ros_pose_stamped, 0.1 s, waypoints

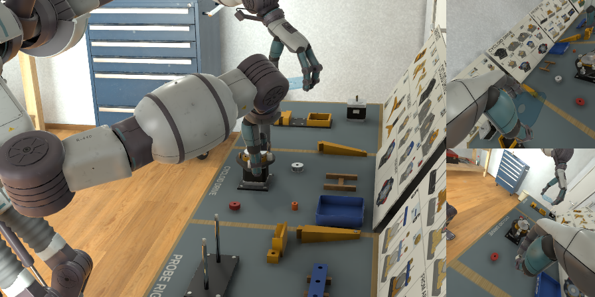R 714 -159 116, 0 0 -100, -7 100 0, 1, tips 22 44 152, 24 74 154, 9 56 79. L 733 296 175, 0 0 -100, -91 43 0, 88, tips 22 -4 153, 34 -112 154, 9 -111 154. Base. Camera 950 -1467 691, -21 90 -37, 98 22 -4
right_pose: {position: {x: 0.7143, y: -0.1591, z: 0.1156}, orientation: {x: 0.037, y: -0.999, z: 0.002, w: 0.002}}
right_gripper: {position: 0.0007}
right_thumb: {thumb_x: 0.0216, thumb_y: 0.0436, thumb_z: 0.1522}
right_index: {index_x: 0.0244, index_y: 0.0738, index_z: 0.1542}
right_middle: {middle_x: 0.0092, middle_y: 0.0556, middle_z: 0.0785}
left_pose: {position: {x: 0.7329, y: 0.2960, z: 0.1755}, orientation: {x: 0.536, y: -0.844, z: 0.001, w: 0.000}}
left_gripper: {position: 0.0875}
left_thumb: {thumb_x: 0.0215, thumb_y: -0.0038, thumb_z: 0.1533}
left_index: {index_x: 0.0339, index_y: -0.1120, index_z: 0.1543}
left_middle: {middle_x: 0.0089, middle_y: -0.1114, middle_z: 0.1542}
base: {forward: 0.0000, left: 0.0000, turn_left: 0.000}

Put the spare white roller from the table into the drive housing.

right_pose: {position: {x: 0.6957, y: -0.1191, z: 0.1246}, orientation: {x: 0.035, y: -0.999, z: 0.001, w: 0.002}}
right_gripper: {position: 0.0004}
right_thumb: {thumb_x: 0.0225, thumb_y: 0.0472, thumb_z: 0.1512}
right_index: {index_x: 0.0250, index_y: 0.0700, index_z: 0.1531}
right_middle: {middle_x: 0.0091, middle_y: 0.0554, middle_z: 0.0792}
left_pose: {position: {x: 0.7328, y: 0.2960, z: 0.1757}, orientation: {x: 0.537, y: -0.844, z: 0.000, w: 0.000}}
left_gripper: {position: 0.0734}
left_thumb: {thumb_x: 0.0220, thumb_y: -0.0298, thumb_z: 0.1524}
left_index: {index_x: 0.0331, index_y: -0.0990, index_z: 0.1547}
left_middle: {middle_x: 0.0089, middle_y: -0.0987, middle_z: 0.1526}
base: {forward: -0.0003, left: -0.0002, turn_left: -0.001}
